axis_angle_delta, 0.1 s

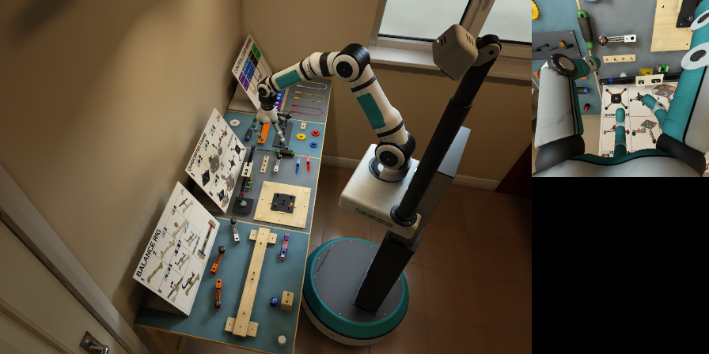R 624 -36 232, 0 -1 -100, 61 79 -1, 85, tips 0 -57 147, 113 -36 129, 27 38 146, -27 38 146, -113 -36 129. Base. Camera -18 1058 1378, 33 -56 -76, -86 -52 1

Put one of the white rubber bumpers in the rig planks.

position: 2.3 0.9 -1.9; rotation: 0.06 0.01 -1.00 7.0; gripper: 6.4; thumb: 0.0 1.0 0.0; index: 0.0 0.0 0.0; middle: -0.7 -1.0 -1.0; ring: 0.7 -1.0 -1.0; little: 0.0 0.0 0.0
